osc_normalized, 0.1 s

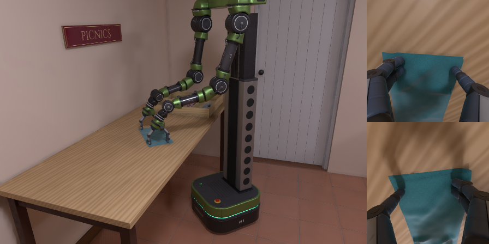R 547 -167 21, 0 0 -100, -100 10 0, 94, tips 0 -56 146, 12 55 147, -12 55 147. L 577 109 18, 0 0 -100, 99 -10 0, 95, tips 0 56 145, 12 -55 147, -12 -55 147. Base. Camera 1088 1643 726, -38 -86 -34, -91 42 -3

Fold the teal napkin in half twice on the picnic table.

[0.000, 0.000, 0.000, 0.000, 0.000, 0.000, -0.50, 0.000, 0.000, 0.000, 0.000, 0.000, 0.000, 0.000, 0.000, 0.000, -0.001, 0.000, -0.003, 0.000, 0.000, 0.000, -0.51, 0.000, 0.000, 0.000, 0.000, 0.000, 0.000, 0.000, 0.000, 0.000, 0.000, 0.000, 0.000]
